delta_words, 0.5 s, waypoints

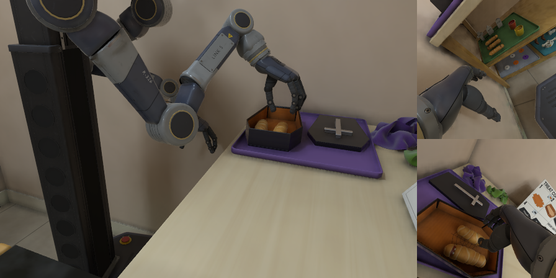R 202 211 748, 10 99 -4, 93 -10 -35, 36, tips 15 21 124, 21 72 125, 4 72 125, -12 73 122, -27 75 109. L -35 438 989, 0 100 0, -96 0 27, 96, tips 15 12 123, 21 -106 124, 4 -106 125, -13 -107 122, -28 -104 102. Base. Camera 1102, 1 38 93, 100 -2 0

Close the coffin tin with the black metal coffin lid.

R right 163 down 14 away 43 tipaway 1 cw 1 tipleft 4 open 1t500500500i500500500m500499500r500499500l500500500 L left 1 down 2 B500500500
